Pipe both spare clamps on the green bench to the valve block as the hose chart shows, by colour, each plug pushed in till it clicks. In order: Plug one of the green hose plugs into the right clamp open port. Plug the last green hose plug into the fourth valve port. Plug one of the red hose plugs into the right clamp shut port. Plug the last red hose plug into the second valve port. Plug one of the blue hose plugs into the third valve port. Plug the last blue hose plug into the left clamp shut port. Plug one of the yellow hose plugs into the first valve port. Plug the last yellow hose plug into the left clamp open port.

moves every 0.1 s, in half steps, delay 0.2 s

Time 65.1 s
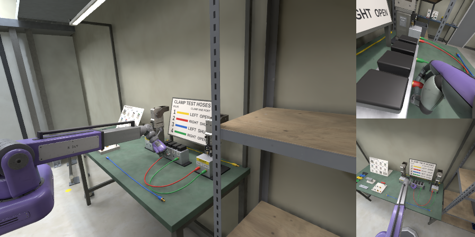C514 R472639546532592523549505413000t513536604i519560604m507532570r492529564l483531556e427589536

Rt500499500i500500499r500500499
R499496496t500498500
R497486497t500495499i500503500
R494472494t500497500i500502500
R488456487t501495501i500505501m500500503r500500503l500500502
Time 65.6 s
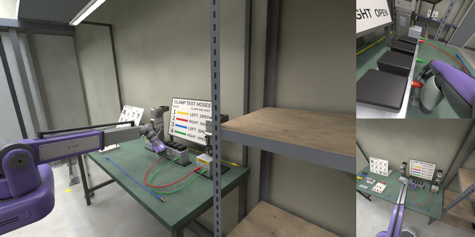C514 R472638546532592523549505413000t513533604i518563604m507532570r492529564l483531557e426588536

R481446479502502499500t503495501i499505501m500502509r499501505l500500506
R473440460503506491500i499504501m500503513r499501506l500499508
R472442444505512482500t503498499m500502511l500500506
R478460436507518475500m499502508r500500506l500500506
R489480436508522470500t502500500m500501503r500500505
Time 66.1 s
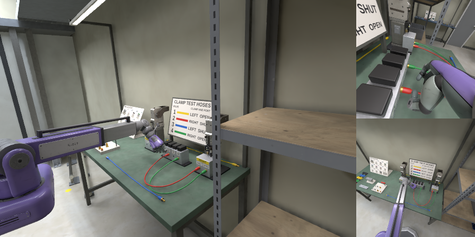C514 R467626539538590523546504411010t515527604i518569605m507534582r492530571l482530563e420579529

R495494437507522469500m500501503l501500504
R497496434507524469500m500501502r500501503l500501502
R496496426507526469500l500501502
R496496418504530474500l500501502
R494496406502532480500r500501501l500501503
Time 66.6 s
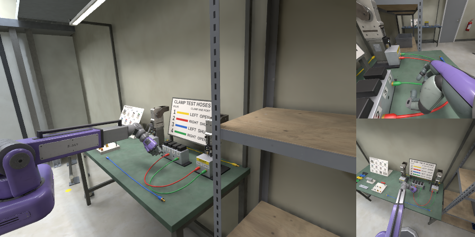C514 R466622522564574519528501404011t517527604i517569605m506536586r492530577l482531568e411584517

R495498395502536487500l500501502
R495498389501538496500
R496498386499538502500l500501501
R494500387500538508500
R495502389501538510500
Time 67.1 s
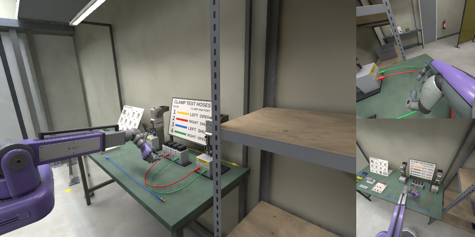C514 R465622496574568500499501400011t517527604i517569605m506536586r492531578l482532570e412586504

R495506395503538516500
R495514403505536522500
R496522411508534525500
R498526419510532524500
R498530425510532526500
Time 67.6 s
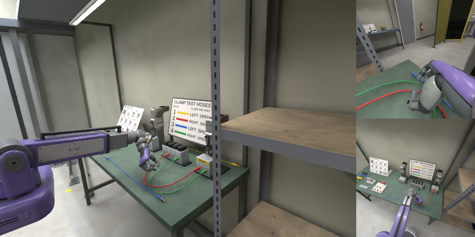C514 R464625470561577481469502405011t517527604i517569605m506536586r492531578l482532570e422584489

R499532429513530528500
R498532434512528526500
R498530440511526524500
R498524453508522519500
R499516469506514513500
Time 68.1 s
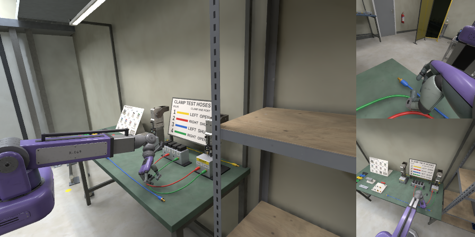C514 R462634453537590477445501416011t517527604i517569605m506536586r492531578l482532570e436585475

R497508484504508507500
hold
hold
hold
R510508491503500497500
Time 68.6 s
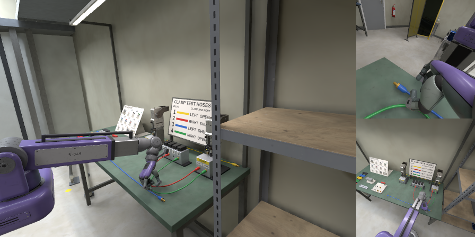C514 R462636449530593478440500420011t517527604i517569605m506536586r492531578l482532570e440586471

R518518484508500493500
R527530479514500490500
R529536479515498489500
R524536482512498492500
R513532488506500494500
R505530494503500497500
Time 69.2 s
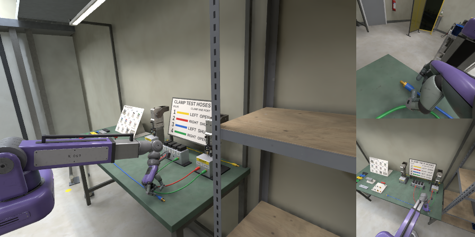C514 R467643446536592486440511421011t517527604i517569605m506536586r492531578l482532570e442590464

R501526498
R499516498
hold
Rt500504500i500499502
Rt500505500i500498502
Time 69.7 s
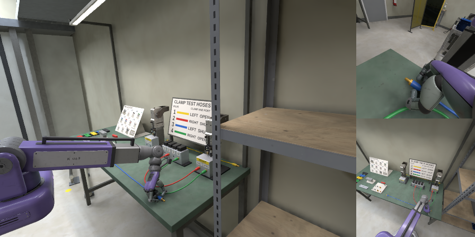C514 R468648444538592488441514421010t517527604i518567603m506536586r492531578l482532570e442593463

Ri500498502
Rt500503500i500497502
Rt500502500i500497501
Rt500502500i500497501
Rt501502498i500498500
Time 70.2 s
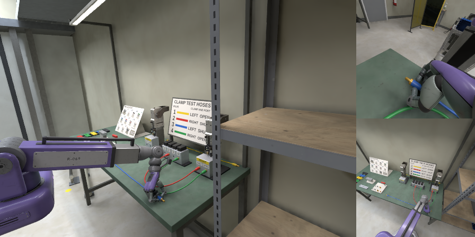C514 R468648444538592488441514421002t517532604i519562603m506536586r492531578l482532570e442594463

Rt501511494i501491496m500499497r500499496l501499497
Rt502519488i503484489m500498496l501499496
Rt502521487i504482487m500498496r500499496l502499496
Rt503522487i505480486m500498496r500499496l502500496
Rm500498496r500499496l502500496
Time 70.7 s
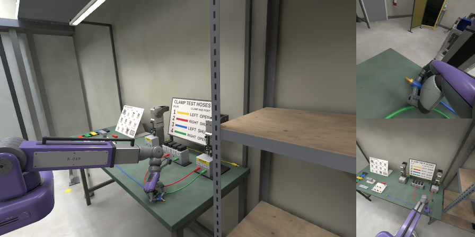C514 R469649445538592488441514421000t518534603i519559602m506535583r492531575l482532567e443594463

Rm500499496r500499496l501499496
Rm500499496r500499496l501499496
Rm500499496r500499496l500499496
R500498500m500499496r500499496
R498484501m500499496r500499496l500500498
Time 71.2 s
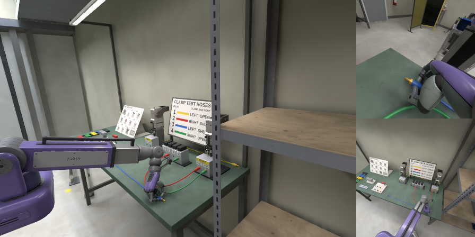C514 R469648445538592488441514421000t518535603i519559603m507533578r492529571l484530561e442594463

R495466506t502521486i505480485m500500496r500499496l500501498
R495448516498496499500t501517489i504483488m500500496r500500496
R494442529494490495500t501513492i503487492m500500496r500500496l500500498
R496452549491480492500t501510494i502489494m500500497l500500498
R498468570489470491500t502513492i503487492r500500497l500500499
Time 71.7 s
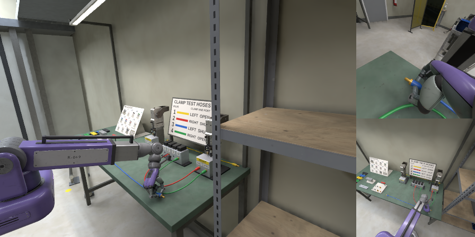C514 R468641447538591488442513420000t517535604i519559603m507532572r492528566l483531557e440587466

R502482581486466490500t502515490i504484489l501500500
R503488585486464488500t502513492i503486491
R505492584488462489500t501510494i502488493
R504492582491462490500r499501499
R504492580491462492500t501513492i502486491m500501500l500500501
